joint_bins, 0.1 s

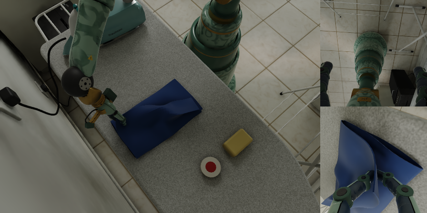R joints 89 110 -112 60 -38 62 -93, 179 -607 915, 52 18 -84, -76 -34 -55, 0, tips 0 -2 97, 0 4 98. L joints 108 13 -72 91 -75 110 -8, 357 -25 1144, 0 0 -100, 0 -100 0, 83, tips 0 50 96, 0 -49 97. Torso joints 387. Camera 383 -651 1533, -27 23 -94, 63 77 1

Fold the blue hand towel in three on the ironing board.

128 128 128 128 128 128 128 0 128 128 128 128 128 128 128 128 128 128 128 128 128 255 128 128 128 128 128 128 128
